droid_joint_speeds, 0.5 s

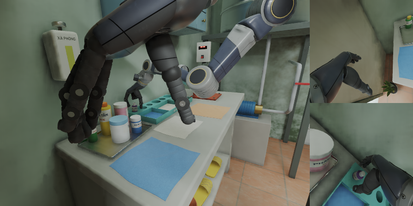R joints 3 47 55 67 -21 -63 -27, 567 -494 64, 0 0 -100, 87 -49 0, 71, tips 15 4 124, 24 90 125, 6 90 125, -10 41 61, -21 39 57. L joints 41 68 -69 110 42 -96 53, 501 142 244, 0 0 -100, -100 0 0, 96, tips 15 12 123, 21 -106 124, 4 -106 125, -13 -107 122, -28 -104 102. Torso joints 566. Base. Camera 488 307 312, -4 -96 -29, -100 6 -5

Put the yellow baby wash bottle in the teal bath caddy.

[-0.07, 0.13, -0.03, 0.15, -0.08, -0.24, -0.02, 0.26, 0.000, 0.000, 0.000, 0.000, 0.000, 0.000, 0.000, 0.000, 0.000, 0.000, 0.000, 0.006, -0.001, 0.001, 0.002, 0.00, 0.00, 0.00, 0.00, 0.00, 0.00, 0.00, 0.00, 0.000, 0.000, 0.000, 0.000, 0.000, 0.000, 0.000, 0.000, 0.000, 0.000, 0.000, 0.000, 0.000, 0.000, 0.000, 0.000, 0.000, 0.000, 0.000]
